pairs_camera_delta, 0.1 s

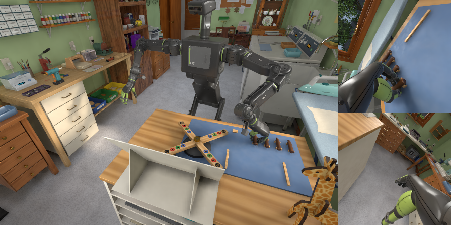R -296 -99 1312, 3 83 56, -54 48 -69, 96, tips 15 -12 123, 21 106 124, 4 106 125, -13 107 122, -28 104 102. L 467 145 902, 13 63 76, -94 -17 31, 14, tips 15 -27 125, 24 -56 126, 6 -55 126, -10 -40 66, -21 -39 60. Base. Camera 1503, -3 -83 -56

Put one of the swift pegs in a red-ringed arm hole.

R: position x=+0 y=+0 z=+0 thumb thumb_x=+0 thumb_y=+0 thumb_z=+0 | L: position x=-1 y=+1 z=+1 rotation rx=+0.1 ry=+0.0 rz=+0.2 grip=-14 thumb thumb_x=+1 thumb_y=-19 thumb_z=-5 index index_x=-2 index_y=+7 index_z=-3 middle middle_x=+0 middle_y=+6 middle_z=-3 ring ring_x=+0 ring_y=+0 ring_z=-3 little little_x=+0 little_y=+0 little_z=-3 | base forward=+0 left=+0 turn_left=+0.0
